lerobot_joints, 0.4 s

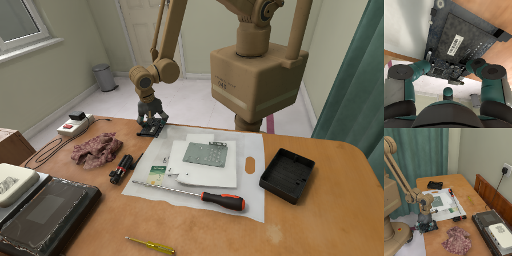R joints -5 62 153 -11 94 54, 590 7 28, -5 -19 -98, 65 -75 11, 72, tips 0 -46 119, 40 23 119, -40 23 120. Torso joints 122. Camera 726 715 508, -32 -71 -62, -87 48 -10
{"j1.pos": -4.8, "j2.pos": 61.6, "j3.pos": 152.9, "j4.pos": -10.6, "j5.pos": 94.0, "j6.pos": 54.2, "grip.pos": 54, "thumb_x.pos": 0.0, "thumb_y.pos": -46.2, "thumb_z.pos": 119.3, "index_x.pos": 40.4, "index_y.pos": 23.3, "index_z.pos": 119.4, "middle_x.pos": -40.3, "middle_y.pos": 23.3, "middle_z.pos": 119.8, "t1.pos": 122.3}

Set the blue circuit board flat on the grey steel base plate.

{"j1.pos": -4.3, "j2.pos": 61.2, "j3.pos": 153.7, "j4.pos": -10.7, "j5.pos": 94.0, "j6.pos": 53.7, "grip.pos": 55, "thumb_x.pos": 0.0, "thumb_y.pos": -46.4, "thumb_z.pos": 119.4, "index_x.pos": 40.3, "index_y.pos": 23.3, "index_z.pos": 119.1, "middle_x.pos": -40.2, "middle_y.pos": 23.1, "middle_z.pos": 119.8, "t1.pos": 122.3}
